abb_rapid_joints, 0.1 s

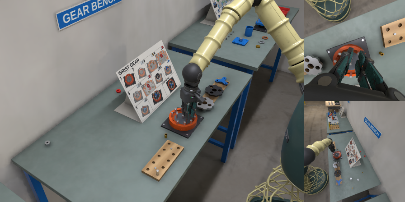R joints 139 26 41 117 -55 -57 -63, 635 -90 112, 0 -1 -100, 84 55 0, 18. Torso joints 555. Base. Camera 569 972 1019, 18 -76 -62, -98 -22 -1
MoveAbsJ [138.7,26.2,40.8,116.8,-55.4,-56.6,-62.7], vmax, fine, tool0;
g_MoveTo 18.0;
Set_torso [554.7];
Set_base [0.0,0.0,0.0];

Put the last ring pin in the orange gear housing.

MoveAbsJ [136.5,22.3,43.3,113.7,-53.7,-56.1,-61.4], vmax, fine, tool0;
g_MoveTo 15.9;
